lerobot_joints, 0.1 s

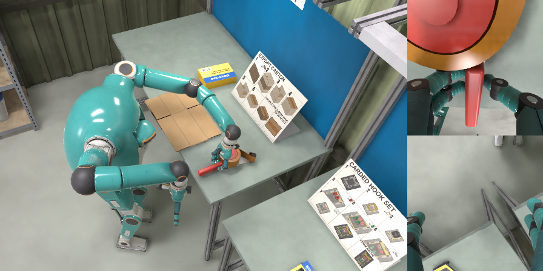R joints 1 134 10 112 -48 76 113, 337 -375 266, 0 0 -100, 0 100 0, 126, tips 0 -75 146, 12 74 147, -12 74 147. L joints 89 21 -77 57 -80 84 -6, 498 -22 38, -20 -12 -97, 52 -86 0, 18, tips 0 17 146, 12 -18 147, -12 -19 147. Torso joints 486. Base. Camera 402 -1069 1571, 1 62 -78, 100 6 6
{"right_j1.pos": 0.6, "right_j2.pos": 134.1, "right_j3.pos": 10.2, "right_j4.pos": 111.8, "right_j5.pos": -48.2, "right_j6.pos": 75.8, "right_j7.pos": 113.5, "right_grip.pos": 100, "right_thumb_x.pos": 0.0, "right_thumb_y.pos": -75.0, "right_thumb_z.pos": 145.5, "right_index_x.pos": 11.5, "right_index_y.pos": 73.7, "right_index_z.pos": 146.7, "right_middle_x.pos": -11.5, "right_middle_y.pos": 73.7, "right_middle_z.pos": 146.7, "left_j1.pos": 89.4, "left_j2.pos": 20.6, "left_j3.pos": -77.1, "left_j4.pos": 57.0, "left_j5.pos": -79.8, "left_j6.pos": 83.8, "left_j7.pos": -6.4, "left_grip.pos": 14, "left_thumb_x.pos": 0.0, "left_thumb_y.pos": 16.7, "left_thumb_z.pos": 145.5, "left_index_x.pos": 11.5, "left_index_y.pos": -18.4, "left_index_z.pos": 146.7, "left_middle_x.pos": -11.5, "left_middle_y.pos": -18.8, "left_middle_z.pos": 146.7, "t1.pos": 485.7, "forward.pos": 0.0, "left.pos": 0.0, "turn_left.pos": 0.0}

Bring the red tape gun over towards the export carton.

{"right_j1.pos": 0.6, "right_j2.pos": 134.1, "right_j3.pos": 10.2, "right_j4.pos": 111.8, "right_j5.pos": -48.2, "right_j6.pos": 75.8, "right_j7.pos": 113.5, "right_grip.pos": 100, "right_thumb_x.pos": 0.0, "right_thumb_y.pos": -74.9, "right_thumb_z.pos": 145.6, "right_index_x.pos": 11.5, "right_index_y.pos": 73.6, "right_index_z.pos": 146.8, "right_middle_x.pos": -11.5, "right_middle_y.pos": 73.6, "right_middle_z.pos": 146.8, "left_j1.pos": 89.4, "left_j2.pos": 20.6, "left_j3.pos": -77.1, "left_j4.pos": 57.0, "left_j5.pos": -79.9, "left_j6.pos": 83.8, "left_j7.pos": -6.4, "left_grip.pos": 1, "left_thumb_x.pos": 0.0, "left_thumb_y.pos": -12.8, "left_thumb_z.pos": 128.0, "left_index_x.pos": 11.5, "left_index_y.pos": 7.7, "left_index_z.pos": 134.7, "left_middle_x.pos": -11.5, "left_middle_y.pos": 6.8, "left_middle_z.pos": 134.6, "t1.pos": 485.8, "forward.pos": 0.0, "left.pos": 0.0, "turn_left.pos": 0.0}
